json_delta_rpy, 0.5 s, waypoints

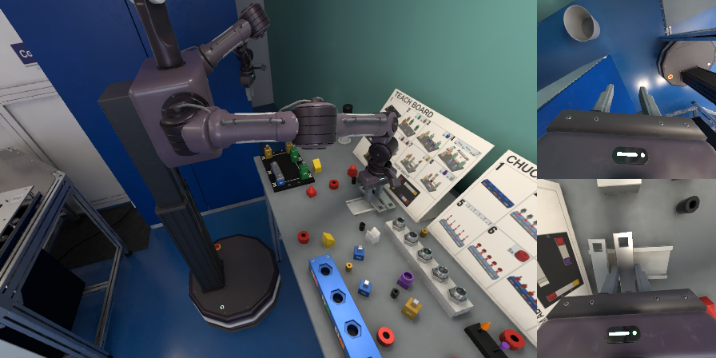R 603 -254 32, 0 0 -100, -100 -6 0, 27. L 323 533 142, -1 0 -100, -43 -90 0, 46. Base. Camera 180 -795 707, 10 74 -66, 97 -22 -11

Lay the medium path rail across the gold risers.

{"right": {"position": {"x": -7.4, "y": 11.8, "z": 76.2}, "rotation": {"roll": 0.0, "pitch": -0.1, "yaw": 2.5}, "grip": 0.00}, "left": {"position": {"x": -0.2, "y": -0.2, "z": 0.2}}, "base": {"forward": 0.0, "left": -0.1, "turn_left": 0.0}}
